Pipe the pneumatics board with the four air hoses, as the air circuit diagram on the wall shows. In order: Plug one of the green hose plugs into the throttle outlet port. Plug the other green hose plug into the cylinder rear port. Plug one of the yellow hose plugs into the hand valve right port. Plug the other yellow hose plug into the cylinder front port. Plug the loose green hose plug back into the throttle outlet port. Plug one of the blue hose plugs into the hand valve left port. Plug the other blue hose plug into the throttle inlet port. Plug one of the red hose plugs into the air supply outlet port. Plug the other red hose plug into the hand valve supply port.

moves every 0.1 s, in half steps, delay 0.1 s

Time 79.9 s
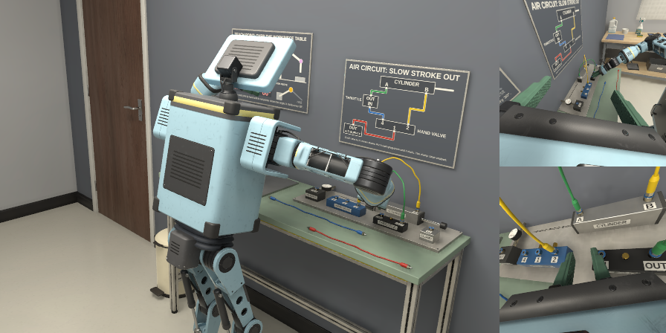C517 R627683701531562572582521447030e592614596 L514577774587532462453526416110e418618808

R416502512487530554500
R409502525487530554500
R401500537487530554500
R396500546487530554500
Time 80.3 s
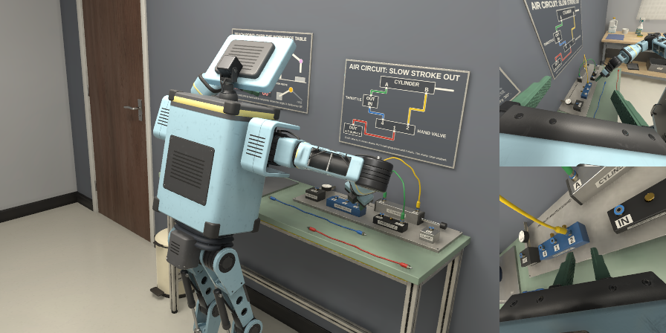C517 R610683703518578560553544428030e594613599 L514577774587532462453526416110e418618809

R395500555489528553500
R396502559489528550500e528516578
R397502561490528547500e523516585
R400502564490526547500e517522587
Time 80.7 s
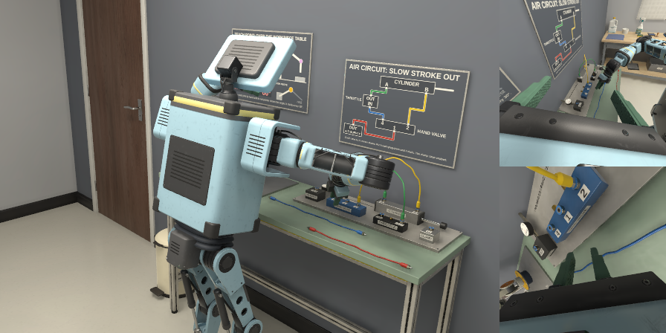C517 R587683715498586552515551416030e600617614 L514577774587532462453526416110e418618809

R401504568491526549500e513528588
R402506570491526549500e505534589
R403506571491528549500e498536587
R406506572489530550500
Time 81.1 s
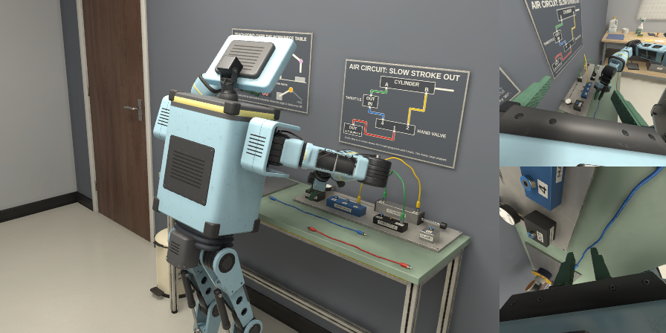C517 R564684730477585548479544413030e603623633 L515578775587532462453526416110e418618809

R409510572489530553500
R421510567489530553500
R432512559490530554500
R447514546492528548500e477544529
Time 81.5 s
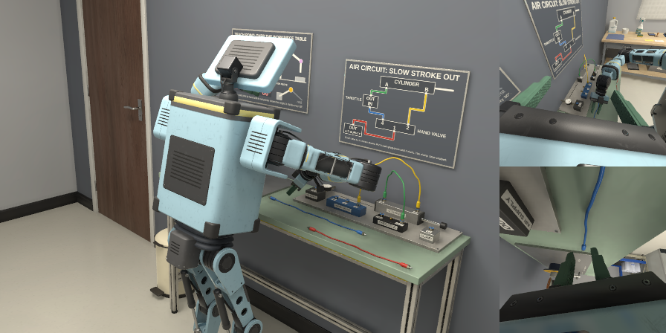C517 R545686746456575549446522419030e599633650 L514577775587532462453526416110e418618809

R466516531495522535500
R484512518496512521500
R495508507
R501502502501502502500
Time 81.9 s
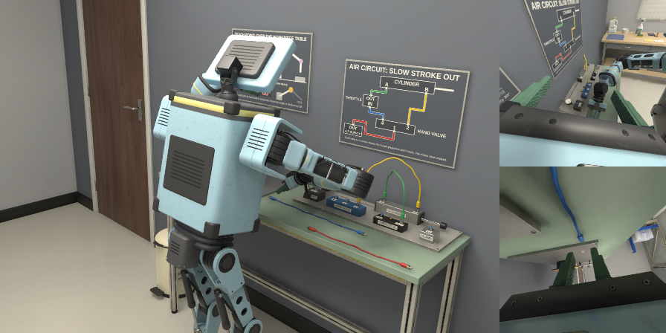C517 R536690754445564553430500428030e595641655 L514577774587532462453526416110e418618809

hold
hold
R490510510500500500492
R479520522
